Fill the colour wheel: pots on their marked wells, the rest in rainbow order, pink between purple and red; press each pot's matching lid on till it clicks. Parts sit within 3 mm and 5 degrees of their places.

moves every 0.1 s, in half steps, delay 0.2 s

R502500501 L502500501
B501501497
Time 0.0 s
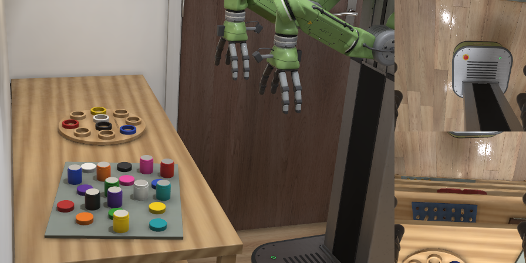C522 R535644738499600500533500405126t518426647i518574647m482574647r482426647e593609779 L565644672500600500468500595126t518574647i518426647m482426647r482574647e634608690

B502502490
B504505480
B507507470
B509509460
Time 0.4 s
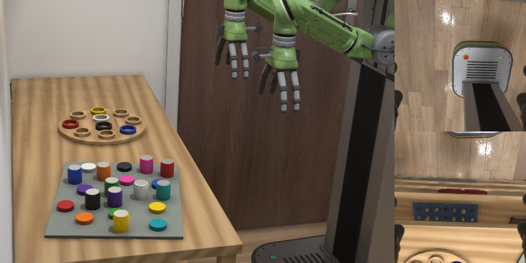C522 R535644739499600500531500405126t518426647i518574647m482574647r482426647e593609779 L563644673500600500469500595126t518574647i518426647m482426647r482574647e633608689

L499500497 B511511451
B513513444
B515515436
B516516429
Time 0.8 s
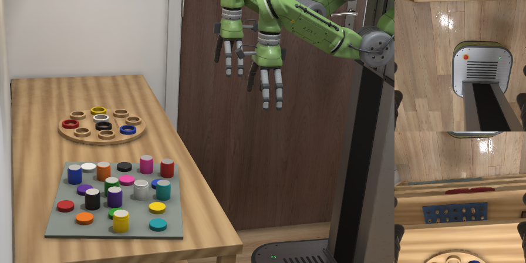C522 R533644746499600500519500402126t518426647i518574647m482574647r482426647e595609779 L553644677500600500481500598126t518574647i518426647m482426647r482574647e625608685

B517517424
B519518421
B520519418
B520519417
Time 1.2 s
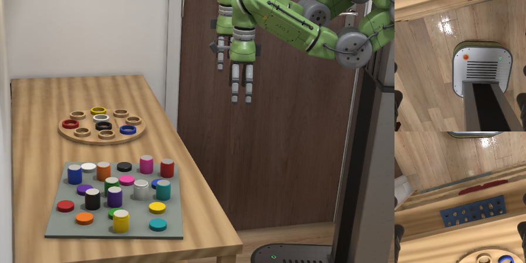C522 R531644758499600500498500400126t518426647i518574647m482574647r482426647e599609777 L536644686500600500502500600126t518574647i518426647m482426647r482574647e610608679

B519519417
B519518417
B519518420
B518517424
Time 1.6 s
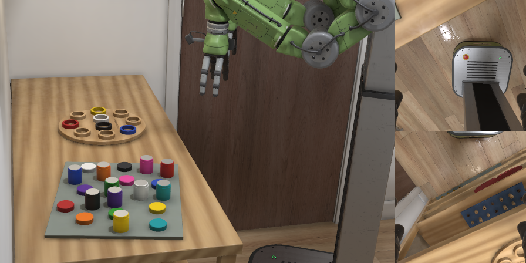C522 R532645771500600500474500403126t518426647i518574647m482574647r482426647e603609774 L520644701500600500526500597126t518574647i518426647m482426647r482574647e590608676

B516516430
R502498501 B515515435
B513513443
B511511450
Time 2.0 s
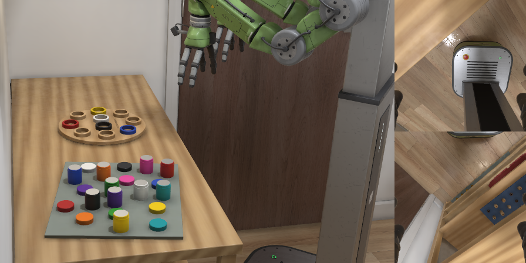C522 R536645783500600500454500411126t518426647i518574647m482574647r482426647e605609770 L508644717500600500546500589126t518574647i518426647m482426647r482574647e571608678

B509509459
B507508469
B505505479
B502503489
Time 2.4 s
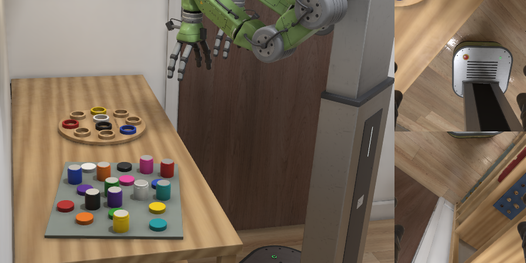C522 R540644791500600500442500419126t518426647i518574647m482574647r482426647e607609768 L503644729500600500558500581126t518574647i518426647m482426647r482574647e559608682

hold
hold
hold
hold
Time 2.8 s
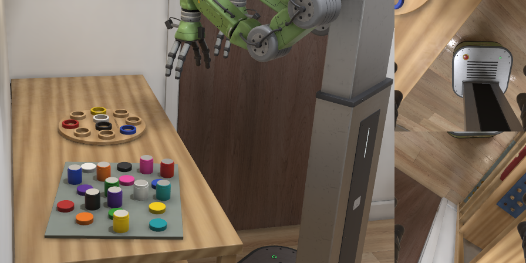C522 R541644792500600500440500420126t518426647i518574647m482574647r482426647e607609767 L503644731500600500561500580126t518574647i518426647m482426647r482574647e556608683

hold
R500502500 L500502500
R501510498e500510500 L501510498e500510500
R503526499e500526500 L503526499e500526500
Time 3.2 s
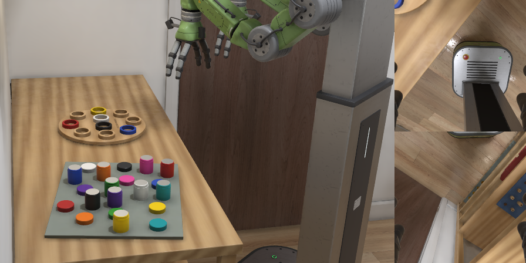C522 R541644792500600500440500420126t518426647i518574647m482574647r482426647e607609767 L503644731500600500561500580126t518574647i518426647m482426647r482574647e556608683

R503542499e500542500 L503540499e500542500
R502550501e500552500 L502550501e500550500
R500552500e500552500 L500552500e500552500
R500550500e500550500 L500550500e500550500
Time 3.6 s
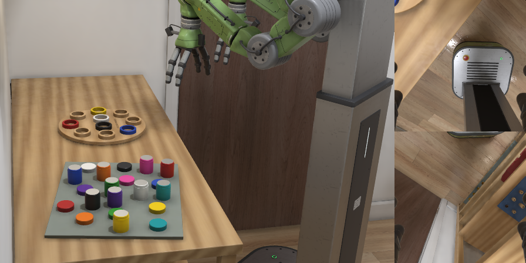C522 R541651792500600500440500420126t518426647i518574647m482574647r482426647e607614767 L503651731500600500561500580126t518574647i518426647m482426647r482574647e556613683

R501542498e500544500 L501542498e500544500
R503526499e497530501 L503526499e497532501
L503510499e500514500
hold
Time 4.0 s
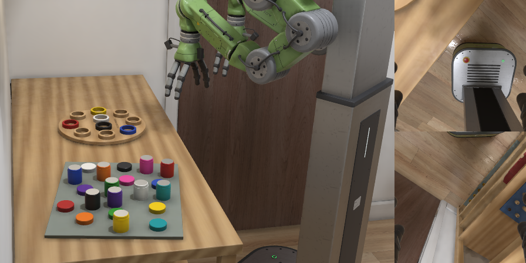C522 R541661792500600500440500420126t518426647i518574647m482574647r482426647e607625767 L503661731500600500561500580126t518574647i518426647m482426647r482574647e556624683

Re497500501 Le500500500
hold
hold
R486500504 L492508504500490500500t500496500i500504500m500504500r500496500
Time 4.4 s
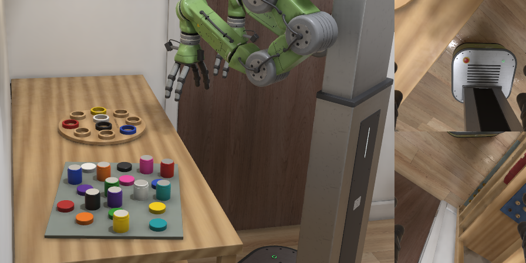C522 R541662792500600500440500420126t518426647i518574647m482574647r482426647e607626767 L503661731500600500561500580126t518574647i518426647m482426647r482574647e556625683

R470500509 L482514509500478500500t500490500i500510500m500510500r500490500
R458500514 L467512517500468500500t500488500i500512500m500512500r500488500
R458498514 L456508522500464500500t500490500i500511500m500511500r500489500
R470498509 L447504523500462500500t500493500i500511500m500511500r500489500
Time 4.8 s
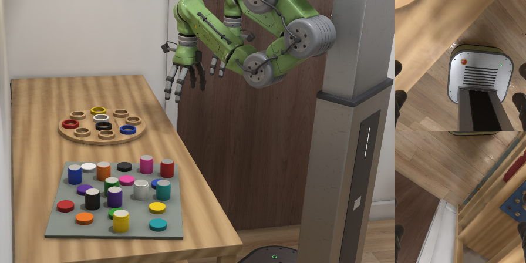C522 R537662793500600500440500420126t518426647i518574647m482574647r482426647e604626768 L500663732500600500552500585118t518567647i518433647m482433647r482567647e554627684

R488498505 L445500521500462500500t500495500i500511500m500511500r500489500
R499498502 L447498517501464503500t500495500i500511500m500511500r500489500
L446500513501464503500t500494500i500511500m500511500r500489500
L445498508501462503500t500493500i500511500m500511500r500489500
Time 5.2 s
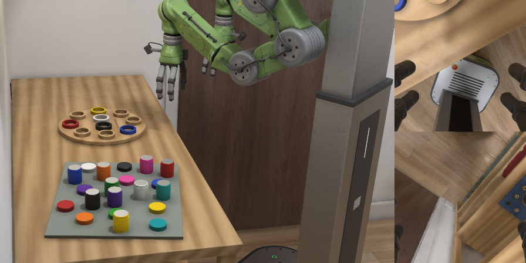C522 R531662795500600500440500420126t518426647i518574647m482574647r482426647e598626770 L489664737501600499527500596094t518557647i518447647m482447647r482553647e545628692

L443496501499462502500t500492500i500511500m500511500r500489500
L444496491499462502500t500491500i500512500m500512500r500488500
L447498483501462503500t500491500i500512500m500512500r500488500
L452498473501462503500t500491500i500505500m500505500r500495500
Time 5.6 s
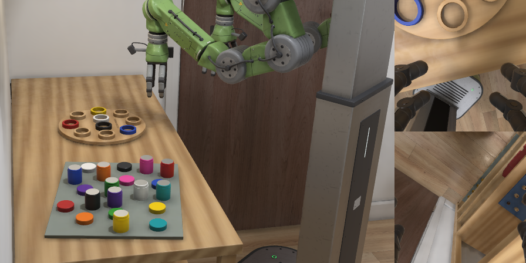C522 R531661795500600500440500420126t518426647i518574647m482574647r482426647e598626770 L477664739501600499500501600073t518548647i518460647m482460647r482540647e536629698

L457498464499464502500t500491500i500505500m500505500r500495500
L464498455499464502500t500489500
L469498451499462502500t500495499i500511498m500511498r500489498
L476498451500462500500t500498500i500501500m500501500r500499500
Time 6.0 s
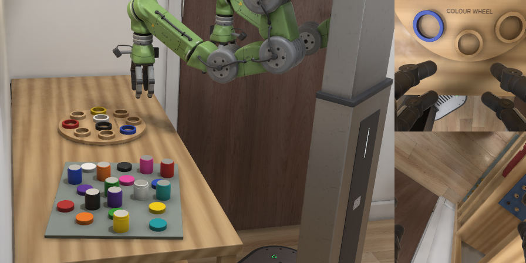C522 R531661795500600500440500420126t518426647i518574647m482574647r482426647e598626770 L466664733501600500473501596053t518537647i518468647m482468647r482532647e530629699

L480498450500462500500t500498499i500502499m500502499r500498499
L483498447499464502500t500497500i500496500m500496500r500504500
L486500443499464502500i500498500m500498500r500502500
L489500442500462500500
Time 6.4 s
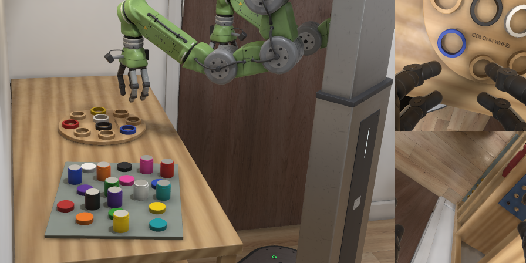C522 R531661795500600500440500420126t518426647i518574647m482574647r482426647e598626770 L461664724501600500450500587044t518533647i518472646m482472646r482528646e527629696

L489498442500462500500
L491498443498462499500
L492500445497464501500
L494500444499464502500
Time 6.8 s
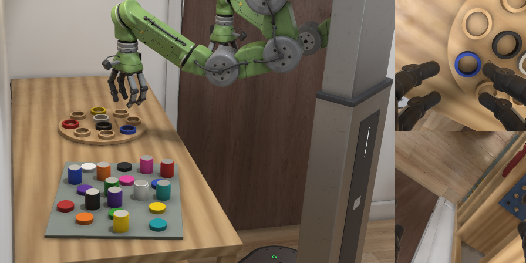C522 R531661795500600500440500420126t518426647i518574647m482574647r482426647e598626770 L458664711501600501426500567043t518530646i518471646m482471646r482529646e527630693

L497500442500462500500
L497500441498462499500
L497500442498462499500
L497500442500464500500
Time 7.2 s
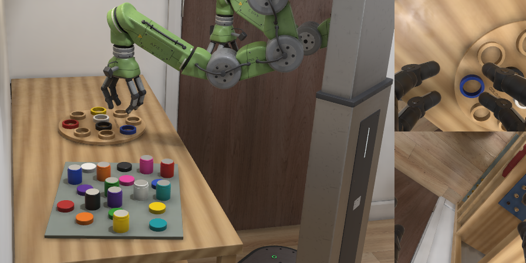C522 R531661795500600500440500420126t518426647i518574647m482574647r482426647e598626770 L456664699501600501410500544043t518530646i518471646m482471646r482529646e527630690

L499500441500464500500
L499498441497462501500
L499498441497462501500
L499498443500462500500
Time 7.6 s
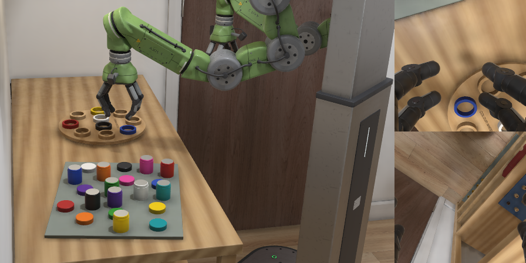C522 R531661795500600500440500420126t518426647i518574647m482574647r482426647e598626770 L455665686501600501402500519043t518530646i518471646m482471646r482529646e527630686

L499498443500464500500
L497496442498464499500
L497496442498462499500
L498498445500462500500
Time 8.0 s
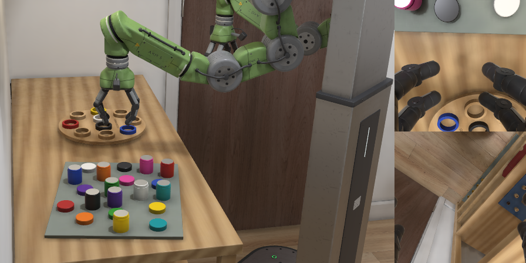C522 R531661795500600500440500420126t518426647i518574647m482574647r482426647e598626770 L454665674500600501400500491043t518530646i518471646m482471646r482529646e526630683

L500498446499462502500
L501498444497462501500
L499498441498464499500
L499500441500464500500
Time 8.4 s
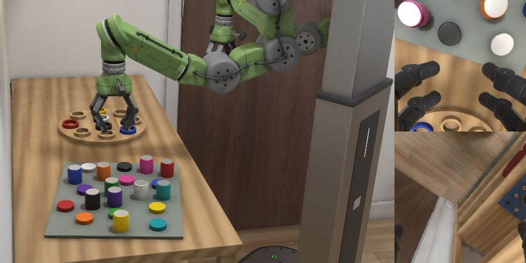C522 R531661795500600500440500420126t518426647i518574647m482574647r482426647e598626770 L453664662500600501407500464043t518530646i518471646m482471646r482529646e523630679

L497498441499462502500
L497496441498462499500
L497496442498462499500
L499496443499462502500
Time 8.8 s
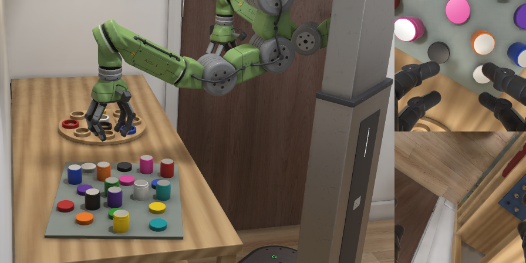C522 R531661795500600500440500420126t518426647i518574647m482574647r482426647e598626770 L452665649500600501420501440043t518530646i518471646m482471646r482529646e520630675

L501496444499464502500
L501496444498464499500
L501498444498462499500
L499498443499462502500
